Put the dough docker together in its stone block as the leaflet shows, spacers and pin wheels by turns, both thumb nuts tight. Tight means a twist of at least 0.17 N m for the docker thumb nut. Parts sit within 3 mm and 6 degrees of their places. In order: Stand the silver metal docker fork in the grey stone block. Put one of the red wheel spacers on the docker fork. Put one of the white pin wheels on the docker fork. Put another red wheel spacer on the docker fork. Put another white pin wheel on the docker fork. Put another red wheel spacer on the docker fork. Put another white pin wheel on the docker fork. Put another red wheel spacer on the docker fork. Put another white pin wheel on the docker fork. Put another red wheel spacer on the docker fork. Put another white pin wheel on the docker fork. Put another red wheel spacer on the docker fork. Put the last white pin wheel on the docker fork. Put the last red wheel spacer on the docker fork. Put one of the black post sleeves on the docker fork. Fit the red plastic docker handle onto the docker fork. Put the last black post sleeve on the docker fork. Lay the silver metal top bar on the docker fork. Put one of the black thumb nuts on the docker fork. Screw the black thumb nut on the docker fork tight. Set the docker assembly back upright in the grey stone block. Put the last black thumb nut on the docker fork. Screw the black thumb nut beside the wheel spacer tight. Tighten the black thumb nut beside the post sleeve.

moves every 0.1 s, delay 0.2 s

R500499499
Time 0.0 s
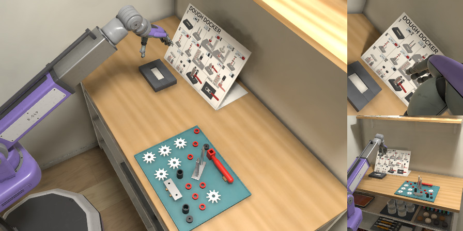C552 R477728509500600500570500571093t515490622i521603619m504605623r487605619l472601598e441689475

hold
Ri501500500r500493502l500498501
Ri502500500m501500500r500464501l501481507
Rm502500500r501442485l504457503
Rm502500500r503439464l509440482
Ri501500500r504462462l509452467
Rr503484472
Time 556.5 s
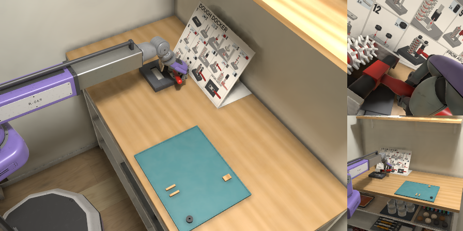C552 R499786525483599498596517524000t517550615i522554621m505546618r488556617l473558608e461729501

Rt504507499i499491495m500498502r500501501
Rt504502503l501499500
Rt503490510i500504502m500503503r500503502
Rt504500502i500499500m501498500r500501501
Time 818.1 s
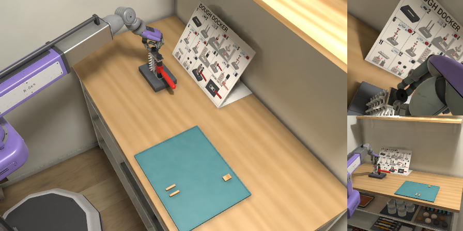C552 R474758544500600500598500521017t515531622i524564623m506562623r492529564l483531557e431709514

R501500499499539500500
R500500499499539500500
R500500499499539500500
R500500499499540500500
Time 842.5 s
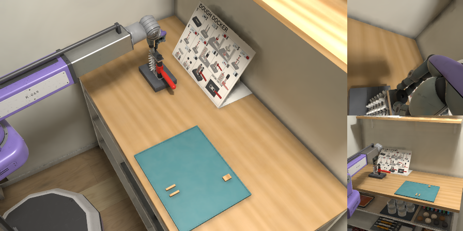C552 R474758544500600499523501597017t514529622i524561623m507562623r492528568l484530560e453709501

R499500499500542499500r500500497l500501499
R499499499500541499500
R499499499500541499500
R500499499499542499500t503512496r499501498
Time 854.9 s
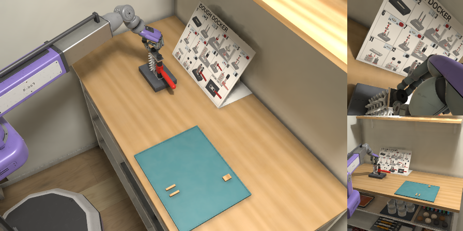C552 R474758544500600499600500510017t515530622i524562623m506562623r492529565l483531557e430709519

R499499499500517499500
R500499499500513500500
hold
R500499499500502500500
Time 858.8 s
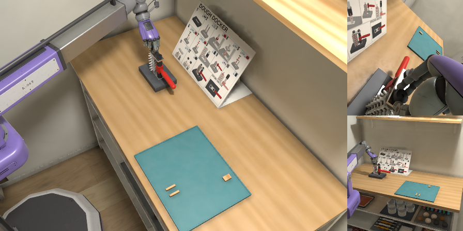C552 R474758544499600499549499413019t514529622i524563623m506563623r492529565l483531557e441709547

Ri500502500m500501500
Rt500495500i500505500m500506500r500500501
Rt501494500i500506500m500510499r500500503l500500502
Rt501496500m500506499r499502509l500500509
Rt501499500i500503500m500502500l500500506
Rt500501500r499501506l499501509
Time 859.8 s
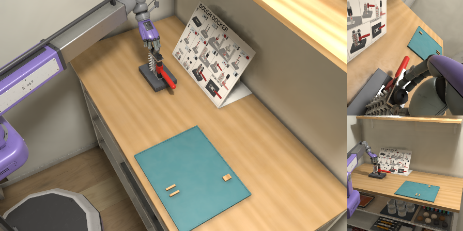C552 R474758544500600499549499413033t515524622i524571623m507572623r491530575l482531567e441709547

Rl500501502
hold
R500499498500499500500
R500499499500493500500
R500499499500484500500
R500498499501467501500
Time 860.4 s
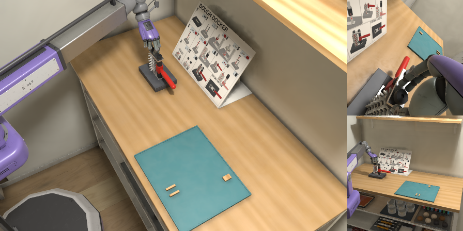C552 R474758544499600499550499414032t515524622i524571623m507572623r491531579l482532570e441709547

R500498499501453500500
R499498498500446500500
R499499498500443499500
R500499498501443499500
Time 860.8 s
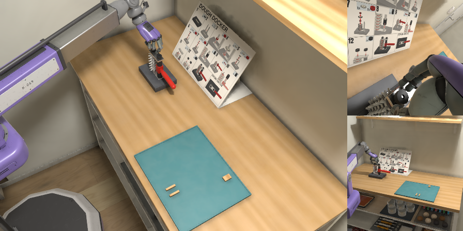C552 R474758544499600499586500449032t515524622i524571623m507572623r491531579l482532570e434709538

R499498498502443500500
R499498498502443500500
R500498498501444500500
R501498498501444500500
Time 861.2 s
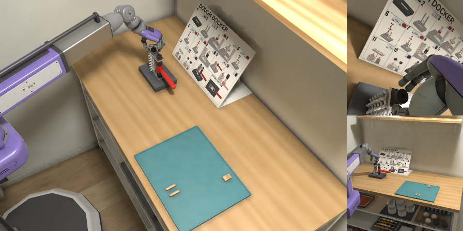C552 R474758544499600498597501526032t515524622i524571623m506572623r491531579l482532570e430709518

R501498499502444500500
R500499499502442500500
R500499498502445501500
R501498498502454501500
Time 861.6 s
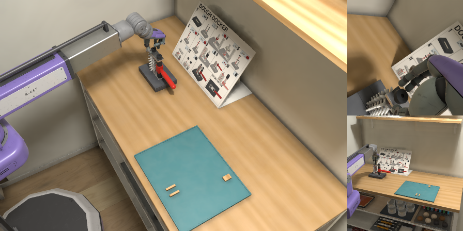C552 R474758544501600498550501586032t515524622i524571623m506572623r491531579l482532570e441709504

R501498499502466501500
R500498499501481501500
hold
R500499499500498501500
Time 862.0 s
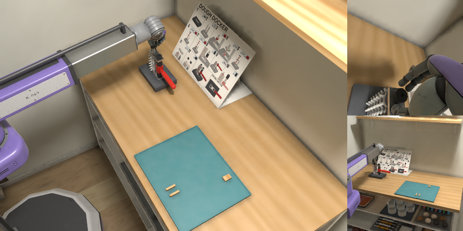C552 R474758544502600500495500600032t515524622i524571623m506572623r491531579l482532570e457709501

R500499499
hold
Rt500504500i499497500m500496500
Rt500505500i499496500m500494500
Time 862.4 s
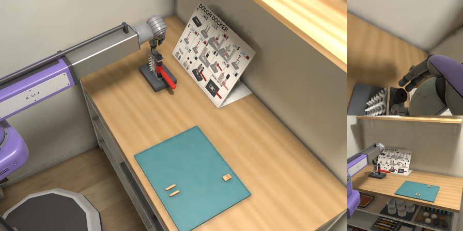C552 R474758544501600500491500600032t515524622i524571623m506572623r491531579l482532570e459709502

Rt500505500i500496500m500494500
Rt500505500i500496500m500494500
Rt500504500i500496500m500494500
Rt500499500i500496500m500494500
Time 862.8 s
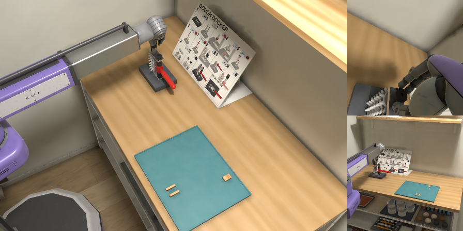C552 R474758544501600500491500600023t515529622i524567623m506566623r491531579l482532570e459709502

Rt500501499i500499500m500498499
Rt500507498i500498499m500497498r500499498l501500499
Rt501513496i499497499m499496497r500499496l501499497
Rt501514496i499495499m499494498l502499496
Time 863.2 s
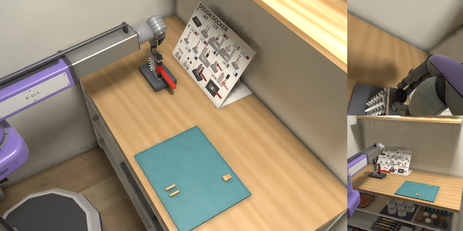C552 R474758544501600500491500600020t515529622i524565623m507562624r491531579l482532570e459709502

Rm499493498r500499496l502499496
Rr500499496l502499496
Rr500499496l501499496
Rr500499496l501499496
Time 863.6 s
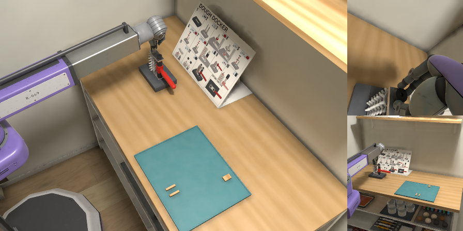C552 R474758544501600500491500600017t515531622i524565623m506562623r492530575l483531566e459709502

Rr500499496l501500496
R499499499500502500500r500499496
R499499499500508500500r500499496l500500498
R499499499500514500500i499495499r500499496l500500498
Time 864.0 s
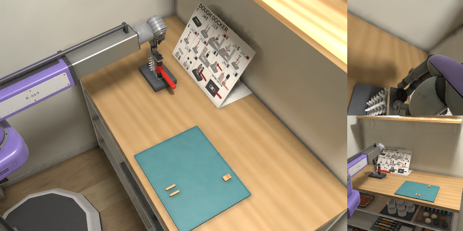C552 R474758544501600500491500600017t515531622i524565623m506562623r492529570l484530560e459709502

R499499499500517500500
R499499499500517500500m500493497r500500496l500501499
R499499499500514499500
R499499499500510499500
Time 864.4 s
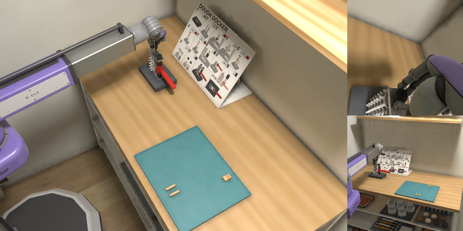C552 R474758544501600500510500599017t514531622i523564623m506562623r492528567l484530558e455709501

hold
R500499499500502500500t505512496r500501498
hold
hold
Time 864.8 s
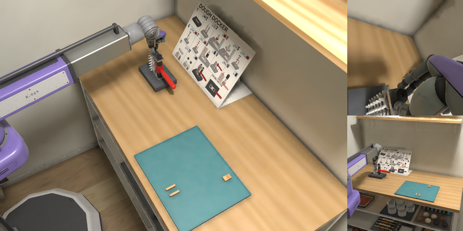C552 R474758544501600500522500598017t513531622i523564623m506563623r492528565l483531557e451709501

R500499499500508500500
R500499499500515500500
R499499499500518500500
R499499499500517499500
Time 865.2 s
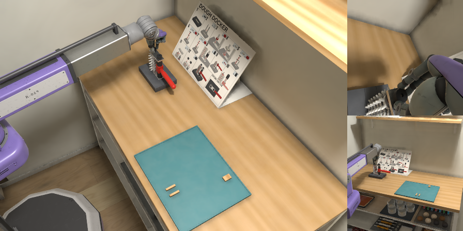C552 R474758544501600500529500596017t514531622i523564623m506562623r492529565l483531557e450709501

R499498499500514499500
R499498500500510500500
R499499500500506500500
hold
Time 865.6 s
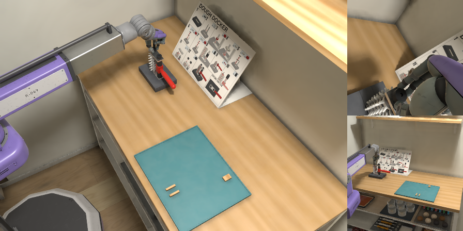C552 R474758544501600499549500587016t513531622i524564623m506561623r492529565l483531557e444709502

Rt507511497i499494499m500495498
hold
hold
hold
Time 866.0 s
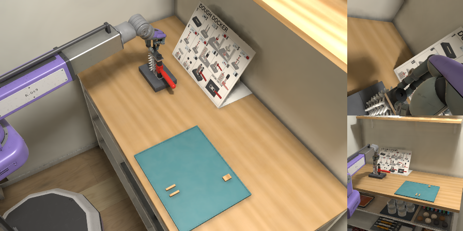C552 R474758544501600499551500586016t513531622i524564623m506561623r492529565l483531557e443709502

Rt505509498i499495499m500496499
Rt502503499i500498499m500499499r500500499
Rt500499500i500501500m500501500r500500499l500500499
R499499499r499500500l500500499
Rt501499500i500501500m500501500r499500500l500500501
Ri500501500m500501500r500500501l500500501
